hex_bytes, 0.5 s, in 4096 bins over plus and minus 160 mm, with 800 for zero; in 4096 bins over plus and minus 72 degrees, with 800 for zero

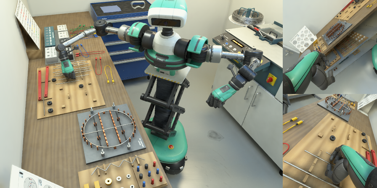R -461 943 1363, 13 96 25, 32 20 -93, 4, tips 18 33 107, 18 61 108, 6 43 74, -10 40 66, -21 38 59. L 380 771 867, -1 100 -1, 97 1 24, 5, tips 18 -32 106, 18 -61 108, 6 -44 74, -10 -41 66, -22 -39 59. Base. Camera 965, 1 63 78, 100 -1 0

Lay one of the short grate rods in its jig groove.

7E881286680880B7FEF42800800800800800800800800800800800800800800800800800800800800800F13800800800800800800800800800800800800800800800800800800
